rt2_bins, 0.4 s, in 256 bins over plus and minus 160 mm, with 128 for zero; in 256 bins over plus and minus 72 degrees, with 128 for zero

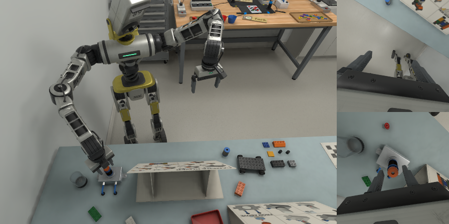R 592 -240 114, 0 0 -100, -50 87 0, 51. L 446 300 344, 0 0 -100, 0 -100 0, 110. Base. Camera 1018 -55 958, -61 18 -77, 30 95 -1

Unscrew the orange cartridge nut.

0 128 128 128 128 128 43 137 128 128 128 128 128 128 0 128 128 128
